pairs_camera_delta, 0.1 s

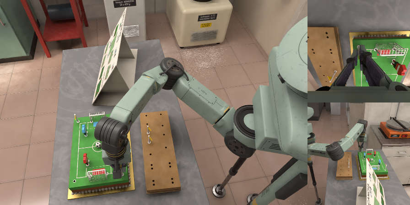R -114 230 831, 0 62 79, -99 9 -7, 4. Base. Camera 907, 0 -62 -79

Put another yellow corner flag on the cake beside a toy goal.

position x=+0 y=+0 z=+0 grip=+14
